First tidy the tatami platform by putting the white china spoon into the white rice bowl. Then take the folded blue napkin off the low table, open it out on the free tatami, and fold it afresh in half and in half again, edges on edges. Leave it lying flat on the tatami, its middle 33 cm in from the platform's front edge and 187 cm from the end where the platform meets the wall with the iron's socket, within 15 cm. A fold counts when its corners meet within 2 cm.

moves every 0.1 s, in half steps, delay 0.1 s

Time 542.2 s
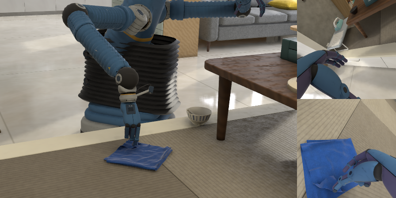C519 R489672642494595531520532407023t516514644i515569642m506535580r491531571e420571743 L636580862500600500406500533116t515527639i523389642m506389642r490388637e649586973

R502494501506502502500
hold
hold
hold
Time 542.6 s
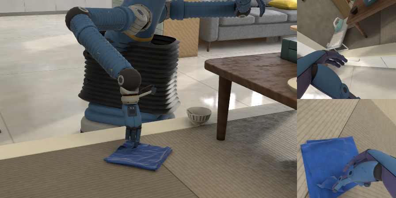C519 R489672642493593537518538409023t516514644i515569642m506535580r491531571e423574742 L636580862500600500406500533116t515527639i523389642m506389642r490388637e649586973

R499496502496498499500t499504500i500496500
R499498504492494498500t499505500i500495500
R500500508485488495500t499505500i500494500
R502502513479484494500t499505500i500495500
R502500513477482493500t499505500
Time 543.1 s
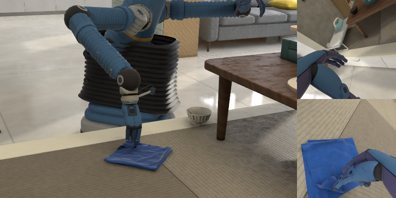C519 R489673642493595531522532408017t516517644i515564642m506535580r491531571e421572743 L636580862500600500406500533116t515527639i523389642m506389642r490388637e649586973

R502502515475480492500t499505500i500496498m500499499r500500499
R502504515476480491500t499501500i500499500m500499500r500500499
R502504515478482491500t499501500i500499500
R501500511483486493500t499504500i500497499m501499498r500500498
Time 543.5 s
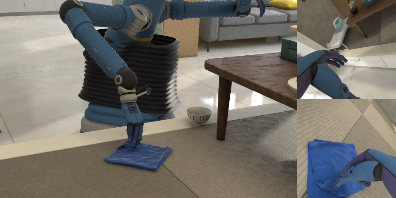C519 R490675644495599514537514408012t516521645i515560642m506535580r491531570e415566747 L636580862500600500406500533116t515527639i523389642m506389642r490388637e649586973

R502498509489492495500t499501500i499500500m501499500r500500501
Rt499502500i500499500r500500501
Rt498501500i500502501m500499501
R499496502500500500500
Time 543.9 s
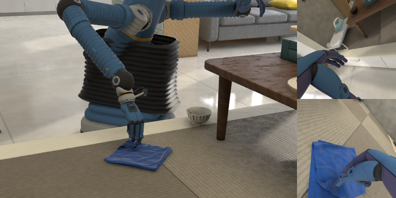C519 R491676645498600505543505410011t517521645i515560642m507535580r491531570e413564749 L636580862500600500406500533116t515527639i523389642m506389642r490388637e649586973

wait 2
Rt499501499m500499501
hold
R500496500
R498498499
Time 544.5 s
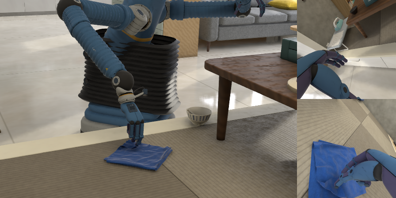C519 R491676645498600505543505410010t517523644i515561642m506536580r491531570e413564749 L636580862500600500406500533116t515527639i523389642m506389642r490388637e649586973

R498504501
R499510502
R501514502498500499500m500499501
R499516502
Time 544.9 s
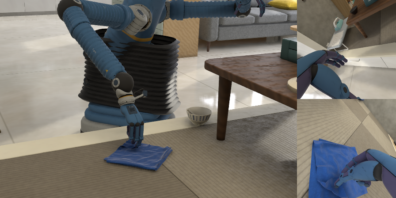C519 R491678645498600505543505410010t517524644i515561642m506535581r491531570e413564749 L636580862500600500406500533116t515527639i523389642m506389642r490388637e649586973

R499514502
R499508502
R499502502
hold
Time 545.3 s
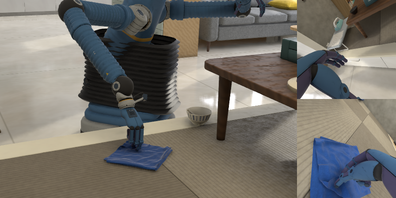C519 R491681645498600504543504410009t517524644i515561642m506535581r491531570e414565748 L636580862500600500406500533116t515527639i523389642m506389642r490388637e649586973

hold
Rm500499500
Rt498499500
Rt498502500i500498500
R499496504t499505500i500495500
R498494506t499505500i500495500
R496494507t499504500i500494500
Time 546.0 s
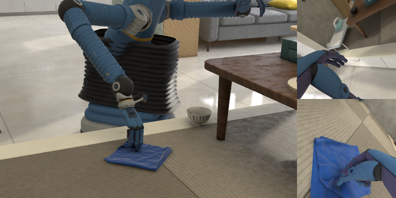C519 R490681645498600504543504410006t516525645i515558643m506535581r491531570e414565748 L636580862500600500406500533116t515527639i523389642m506389642r490388637e649586973

R496494507t499504500i500494500
R496494507i500494499
R496494507i500494499
R496494507t499503499i500495500
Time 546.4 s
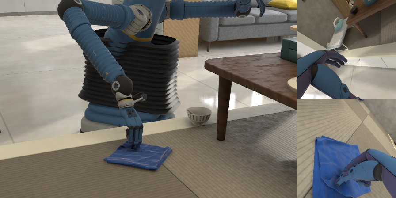C519 R490681646498600504543504410000t516528645i516551642m506535581r491531570e414564748 L636580862500600500406500533116t515527639i523389642m506389642r490388637e649586973

R498494506i500496500
R498494506t499504499i500495500
R498494506t499505500i500495500
Rt499505499i500495500
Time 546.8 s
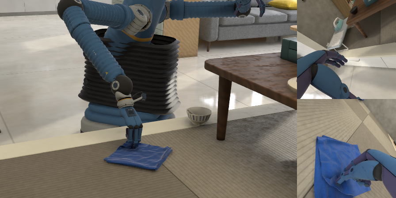C519 R489681647498600504543504410000t516530644i516545643m506535581r491531570e413563749 L636580862500600500406500533116t515527639i523389642m506389642r490388637e649586973

hold
R499496502
Rt499502500i501494498
Rt499506500i502490496m500499497r500500498
Rt499509500i502488495m501500496r500500496
Rm501500496
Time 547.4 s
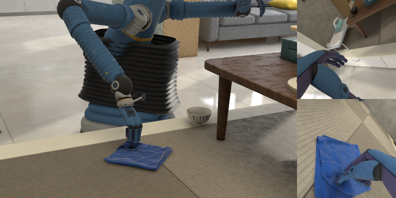C519 R489681647498600504543504410000t516530644i515544644m506535580r491531570e413563749 L636580862500600500406500533116t515527639i523389642m506389642r490388637e649586973

Rm500500496r500501496
Rm500500496r500501496
R499494502t499510499m500500496
R499492504m500500496r500501497
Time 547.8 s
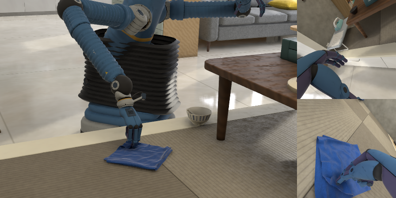C519 R489681647498600504543504410000t516531644i515544644m506536578r491532564e413563749 L636580862500600500406500533116t515527639i523389642m506389642r490388637e649586973

R498490508r500501497
R497486510m500500496r500501497
R497484511r500501497
R496484513m501500496r500501498e493504504
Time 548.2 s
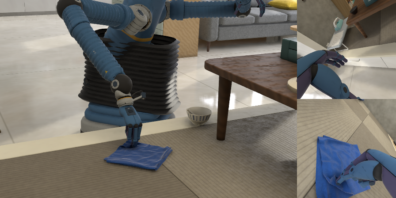C519 R489680648498600504543504410000t516531644i515543644m506536576r491534560e412562750 L636580862500600500406500533116t515527639i523389642m506389642r490388637e649586973

R497486511r500502498
R498488508
Rm500500496
hold
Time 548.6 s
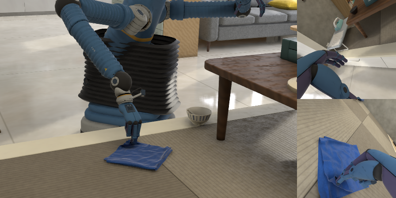C519 R488678650498600504543504410000t516531644i515543644m506536575r491536558e410561751 L636580862500600500406500533116t515527639i523389642m506389642r490388637e649586973

hold
R498494506498500499500
R497494510m501500496
R495494515494500498500
R496494522493500496500
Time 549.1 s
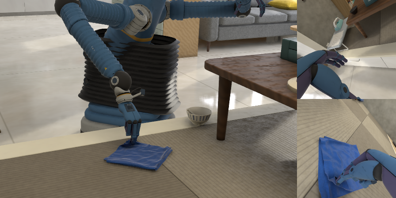C519 R488678651498600503543504410000t516531644i515543644m506536574r491536557e410560752 L636580862500600500406500533116t515527639i523389642m506389642r490388637e649586973

R495496524491500495500m500500496
R495498524491500495500
R495502524491500495500
R497502524491500495500
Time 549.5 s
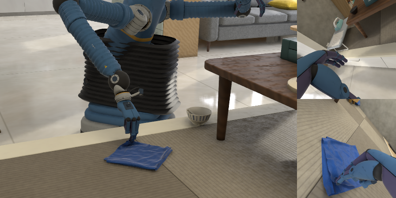C519 R487678655501600497543497410000t516531644i515543644m506536573r491536557e407557755 L636580862500600500406500533116t515527639i523389642m506389642r490388637e649586973

R496500520493500496500m501500496
R498498512
hold
hold
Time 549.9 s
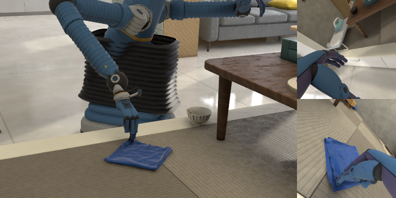C519 R487679658504600492543491410000t516531644i515543644m507536573r491536557e402559757 L636580862500600500406500533116t515527639i523389642m506389642r490388637e649586973

hold
hold
R497496503
R498498506
R497500510
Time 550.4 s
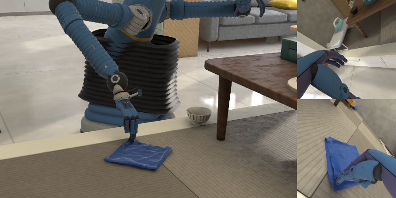C519 R487679659504600493543492410000t516531644i515543644m507536573r491536557e402559757 L636580862500600500406500533116t515527639i523389642m506389642r490388637e649586973

R497502511
R497500510
R500498508
hold
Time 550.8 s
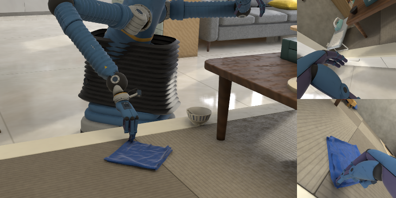C519 R486680661504600493543492410000t516531644i515543644m507536573r491536557e401560758 L636580862500600500406500533116t515527639i523389642m506389642r490388637e649586973

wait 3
Rt499508500i501492496m500500497r500499501
R499496504t498501500i500502497m500499501r500498505
R496496505t499494501i500514499m500500502r500498506
R496496507t499491500i500516499m500500503r500496509
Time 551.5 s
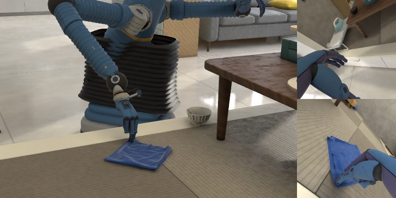C519 R486680661504600493543492410000t516531644i515545642m506536574r491534561e401560758 L636580862500600500406500533116t515527639i523389642m506389642r490388637e649586973

R495494509t498491500i500515500m500500503r500497508
R495494509t498495500i500506500m500500503r500499506
R496496507m500500503
R496496507m500500503
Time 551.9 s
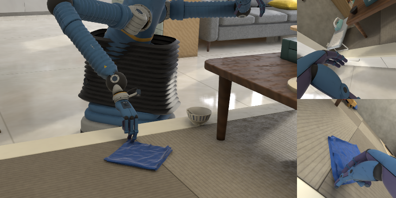C519 R486680663504600493543492410010t516523645i515562642m506534577r491531570e400559759 L636580862500600500406500533116t515527639i523389642m506389642r490388637e649586973

hold
R496494505m501500503
hold
hold
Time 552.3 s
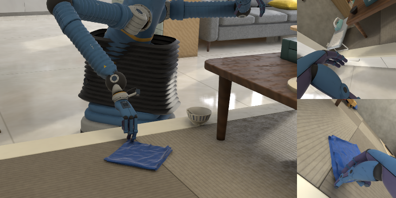C519 R485680664504600493543492410010t516523645i515562642m506534579r491532570e399559760 L636580862500600500406500533116t515527639i523389642m506389642r490388637e649586973

hold
R499492502
R499488502t499499499m500501502
R499478504
R498472506
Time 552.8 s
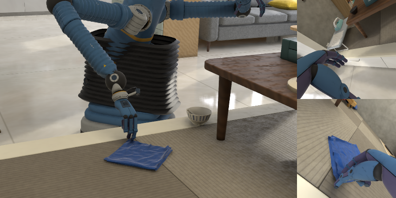C519 R485679664504600493543492410010t517523644i515561642m506534579r491532570e399559760 L636580862500600500406500533116t515527639i523389642m506389642r490388637e649586973

R496468505m500501502
R494468500
R484470491504500501500
R474474482507500504500
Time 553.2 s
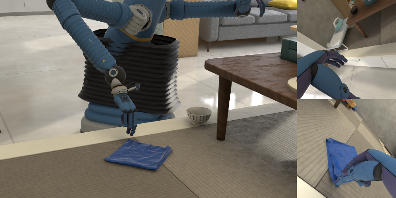C519 R484674664504600493543492410009t517524644i515561642m506534580r491532570e399555762 L636580862500600500406500533116t515527639i523389642m506389642r490388637e649586973

R470480476507500504500t499498499
R468486474507500504500
R475488480506500502500m500500502
R485490487504500501500
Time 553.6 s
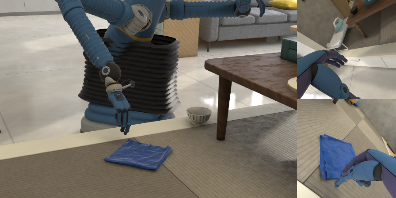C519 R478671659501600498543498410008t517525644i515561642m506535580r491532570e405546761 L636580862500600500406500533116t515527639i523389642m506389642r490388637e649586973

R493492494
R498494499t499496498
hold
hold
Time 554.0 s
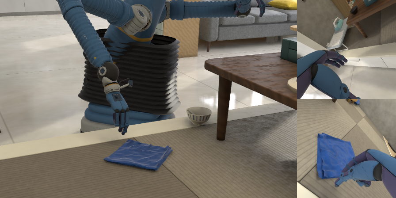C519 R476670658501600500543499410007t517526644i515561642m506534581r491532570e406545760 L636580862500600500406500533116t515527639i523389642m506389642r490388637e649586973

Rm499500502
R504496499500496500500t498493498
R515496498502492501500m500500501
R538498493502484501500i499500500
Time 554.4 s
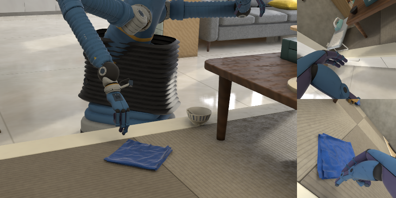C519 R477670658500600500545500411006t517527644i515561642m505534582r491532570e406545760 L636580862500600500406500533116t515527639i523389642m506389642r490388637e649586973

R562498487501474502500t498493499
R576500483501466502500
R582500483501464502500
R583498481500464500500
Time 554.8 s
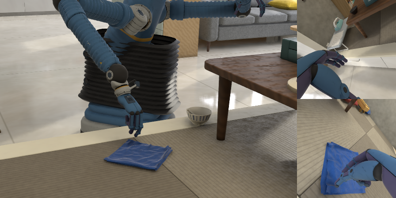C519 R490671655499600501562502421008t517525644i515562642m506534582r491532570e407555755 L636580862500600500406500533116t515527639i523389642m506389642r490388637e649586973

R582496483500464500500
R582498483502464501500
R584498484501464502500
R584500484501464502500
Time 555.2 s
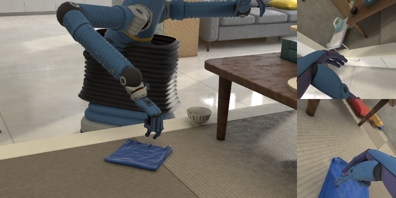C519 R508672651497600502580504440008t516525644i515562642m506534582r491532570e412569748 L636580862500600500406500533116t515527639i523389642m506389642r490388637e649586973

R582500483502464501500
R569498485500470500500
R549496490500478500500
R525494495500488500500
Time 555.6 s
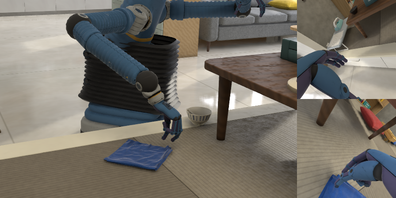C519 R524672647496600502592505461008t516525644i515562642m506534582r491532570e424581740 L636580862500600500406500533116t515527639i523389642m506389642r490388637e649586973

hold
Rt499496498
hold
R499496502
R501496502
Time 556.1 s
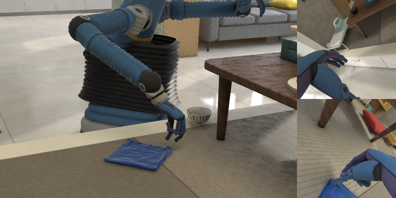C519 R526672647496600502593505464007t517526644i515562642m506534582r491532570e427583739 L636580862500600500406500533116t515527639i523389642m506389642r490388637e649586973

R503500505499500498500
R505506510497500495500
R511516518496500493500
R518524524495500488500
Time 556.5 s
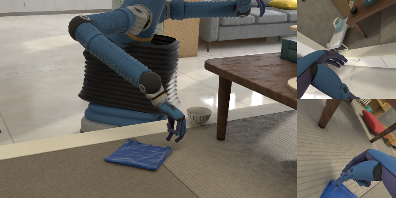C519 R527674648497600502593503464006t517527644i515562642m506534582r491532570e426583739 L636580862500600500406500533116t515527639i523389642m506389642r490388637e649586973

R515530521495500488500
R509528513497500491500
R505520506
R501510502
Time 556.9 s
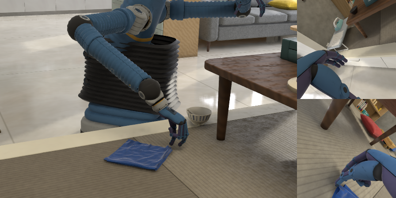C519 R530680651504600499593495464006t517527644i515562642m506534582r491532570e425583740 L636580862500600500406500533116t515527639i523389642m506389642r490388637e649586973

R499502502
hold
Rt498492499
Rt498491499
Rt497491498
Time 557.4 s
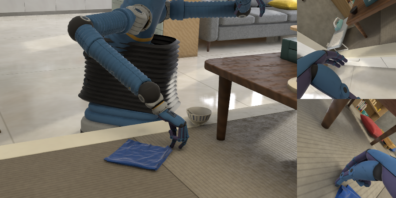C519 R530682651505600499593495464007t517526644i515562642m506534582r491532570e426583739 L636580862500600500406500533116t515527639i523389642m506389642r490388637e649586973

Rt497492498
R498496499t497492498
R497496495t498491498
R496494493t498491498
R497494491
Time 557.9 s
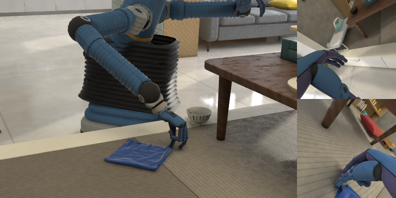C519 R530682651505600499593495464010t516523644i515562642m506534582r491532570e426583739 L636580862500600500406500533116t515527639i523389642m506389642r490388637e649586973

R498494491t497491498m500501501
R500494492t497492498m500501500
R504492493
R506490493t497493499
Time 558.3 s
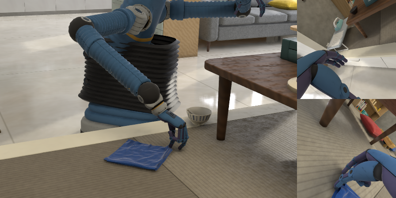C519 R530682649505600499593495464013t515520644i515562642m506534582r491532570e427584739 L636580862500600500406500533116t515527639i523389642m506389642r490388637e649586973

R506490493t499497499
R506490493t500500499m500501499
R506492493t500501500
R506492493m501500499
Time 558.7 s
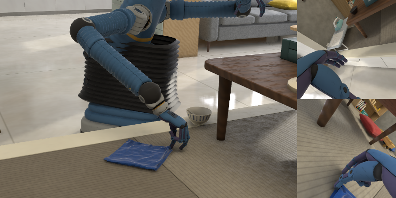C519 R531681647505600499593495464012t515521644i515562642m506534582r491532570e428585738 L636580862500600500406500533116t515527639i523389642m506389642r490388637e649586973

R504492495t499499500
Rt499499500
hold
hold
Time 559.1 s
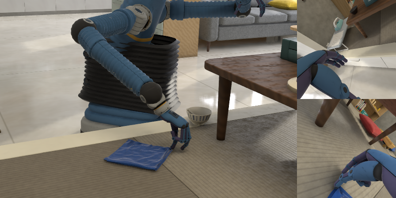C519 R532681645505600499593495464011t516522645i515562642m506534581r491532570e430586738 L636580862500600500406500533116t515527639i523389642m506389642r490388637e649586973

R501492502
R503490503
R507488506
R510484509500502500500
R506474514499506502500
